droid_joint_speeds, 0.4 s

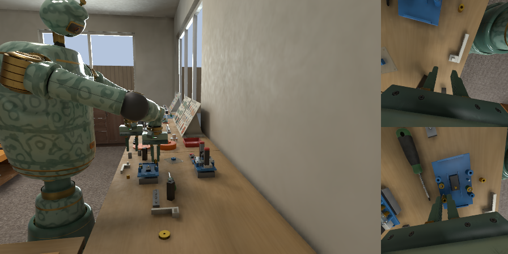R joints 79 3 -99 85 102 -95 21, 405 53 867, 0 1 -100, -100 -6 0, 13. L joints 59 54 -87 137 89 -106 30, 282 197 874, 0 0 -100, -100 -5 0, 32. Torso joints 354. Base. Camera 455 -958 1216, 11 97 -20, 99 -11 1

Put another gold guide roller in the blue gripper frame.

[0.00, -0.01, -0.01, -0.03, 0.01, -0.02, -0.01, 1.00, 0.00, 0.00, 0.00, 0.00, 0.00, 0.00, 0.00, 0.71, 0.000, 0.000, 0.000, 0.000]
